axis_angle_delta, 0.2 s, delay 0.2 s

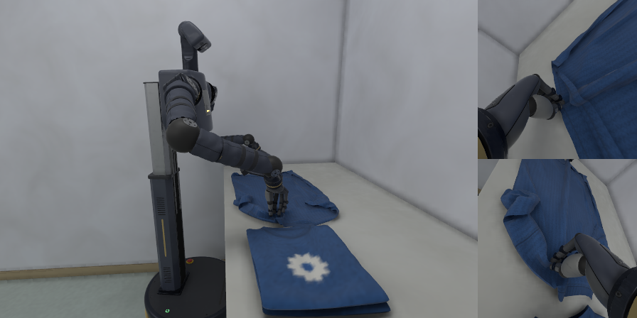R 416 -286 26, -3 -10 -100, 26 96 -10, 0, tips 17 38 126, 21 52 126, 9 52 127, -12 47 122, -28 49 110. L 407 311 21, 3 1 -100, -98 -19 -3, 0, tips 12 -43 123, 22 -48 125, 3 -50 126, -12 -47 122, -28 -49 110. Base. Camera 378 -1178 447, -9 97 -23, 100 9 -2

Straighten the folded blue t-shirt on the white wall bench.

right position: 0.0 0.1 -0.2; rotation: 0.88 -0.45 0.12 0.4; thumb: 0.4 4.1 -2.3; index: -0.2 -2.1 -1.1; middle: -0.4 -1.3 -0.7; ring: 0.0 0.1 0.0; little: 0.0 0.0 0.0
left position: 0.0 0.0 -0.1; rotation: 0.37 -0.93 0.03 0.1; thumb: 0.7 -3.2 -1.8; index: -0.4 2.1 -1.1; middle: 0.2 1.1 -0.6; ring: 0.0 0.0 0.0; little: 0.0 0.0 0.0
base: 0.0 0.0 0.0
